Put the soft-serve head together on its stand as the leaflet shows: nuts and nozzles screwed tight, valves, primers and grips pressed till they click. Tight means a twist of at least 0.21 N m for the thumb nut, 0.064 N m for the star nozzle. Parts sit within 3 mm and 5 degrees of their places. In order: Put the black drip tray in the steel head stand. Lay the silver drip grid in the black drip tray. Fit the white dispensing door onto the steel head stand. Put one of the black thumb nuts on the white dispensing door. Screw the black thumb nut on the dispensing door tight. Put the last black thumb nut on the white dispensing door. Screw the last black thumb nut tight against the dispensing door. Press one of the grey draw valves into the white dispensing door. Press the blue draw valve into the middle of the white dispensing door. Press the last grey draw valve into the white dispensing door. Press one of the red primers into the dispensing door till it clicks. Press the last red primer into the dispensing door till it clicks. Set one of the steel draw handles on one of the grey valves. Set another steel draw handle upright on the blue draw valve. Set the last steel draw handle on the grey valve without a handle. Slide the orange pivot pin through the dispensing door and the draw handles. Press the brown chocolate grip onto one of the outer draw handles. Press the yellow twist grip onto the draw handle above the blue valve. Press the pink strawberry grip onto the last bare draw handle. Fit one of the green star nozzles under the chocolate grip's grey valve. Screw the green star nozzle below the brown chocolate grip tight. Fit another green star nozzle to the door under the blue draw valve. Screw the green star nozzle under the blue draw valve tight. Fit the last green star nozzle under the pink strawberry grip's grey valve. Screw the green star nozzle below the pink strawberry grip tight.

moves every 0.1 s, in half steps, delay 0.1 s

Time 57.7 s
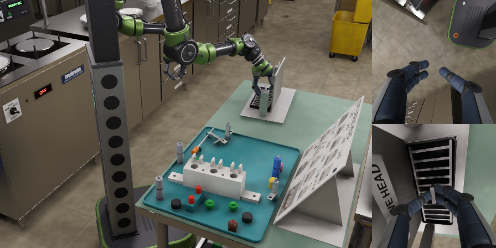C532 R584713656513599493408515536002t500489645i512508646m488508645e493646614 L486721723519598507408520467020t500519645i512482647m488482647e414641697

Rt500521489
R498498500
R498498500499500496500t500518491i500486494m500488495
R498498500496500489500t500515493i500489495m500490496
R498498500494500487500t500513494i500490496m500492497
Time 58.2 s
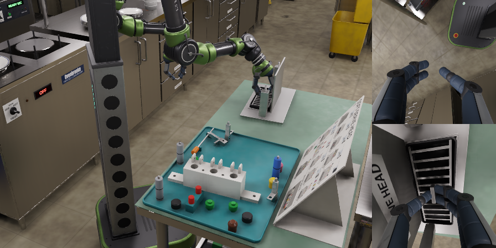C532 R584713656513599493408515536002t500489645i512508646m488508645e493646614 L486721723519598507408520467020t500519645i512482647m488482647e414641697

R498498500496500489500t500512495i500491497m500493497
Rt500511495i500492497m500494498
Ri500493497
Rt500510496i500493498
